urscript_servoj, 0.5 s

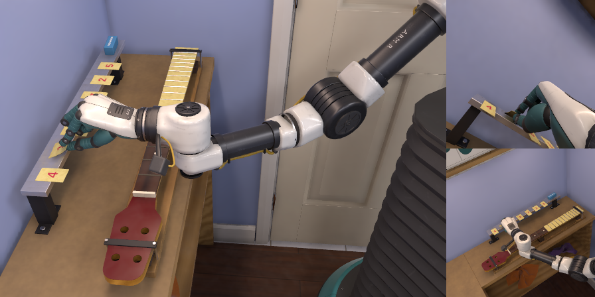R joints 43 8 53 -77 -30 83, 744 -379 105, 65 -45 -61, 51 -35 79, 0, tips 15 38 124, 17 50 125, 6 44 69, -10 40 62, -21 40 56. Torso joints 317. Base. Camera 800 279 617, -37 -65 -66, -87 50 0
servoj([0.7431, 0.1460, 0.9314, -1.3374, -0.5194, 1.4406])
rq_move(255)
set_thumb([0.015, 0.038, 0.124])
set_index([0.017, 0.050, 0.125])
set_middle([0.006, 0.044, 0.069])
set_ring([-0.010, 0.040, 0.062])
set_little([-0.021, 0.040, 0.056])
set_torso([0.317])
set_base([0.000, 0.000, 0.0000])

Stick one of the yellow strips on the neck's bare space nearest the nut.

servoj([0.7707, 0.1391, 0.9709, -1.2368, -0.5393, 1.3143])
set_thumb([0.016, 0.044, 0.123])
set_index([0.017, 0.050, 0.124])
set_ring([-0.010, 0.041, 0.061])
set_base([0.000, 0.000, 0.0003])
